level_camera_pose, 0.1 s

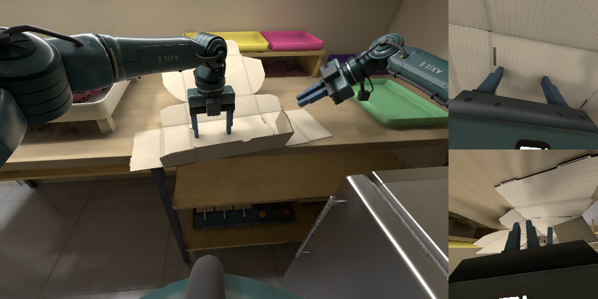R 229 281 532, -69 68 22, -3 28 -96, 13. L -32 330 446, 0 100 1, 98 0 18, 80. Base. Head -4 42. Camera 345, 0 67 75, 100 0 0
R557570383431568522497528404013 L492583361500600501598500518080 B500500500 E500500

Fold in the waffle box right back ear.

R557571390430564531493538408009 L492586361500600500598500518090
